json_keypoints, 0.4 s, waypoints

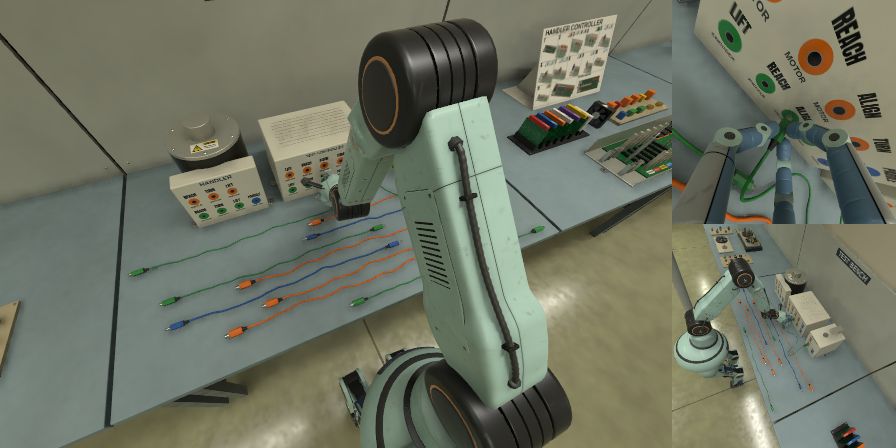R 579 -10 62, 80 -8 -59, 20 -89 40, 12, tips 0 -15 146, 10 6 145, -14 8 147. Base. Head -22 55. Camera 39 183 670, 53 -21 -82, -38 -93 0
{"arm": {"points": [483.0, 0.0, 132.9, 576.2, 4.3, 55.7, 582.7, -24.4, 68.7], "thumb": [0.0, -14.8, 146.3], "index": [9.8, 5.9, 144.6], "middle": [-13.9, 7.9, 146.6]}, "base": [0.0, 0.0, 0.000], "head": [-0.385, 0.961]}

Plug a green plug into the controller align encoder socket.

{"arm": {"points": [486.2, -1.2, 132.8, 580.6, -2.3, 58.1, 584.7, -20.1, 66.2], "thumb": [0.0, -12.3, 145.2], "index": [10.0, 6.1, 144.7], "middle": [-9.9, 5.9, 144.6]}, "base": [0.2, -0.1, 0.000]}
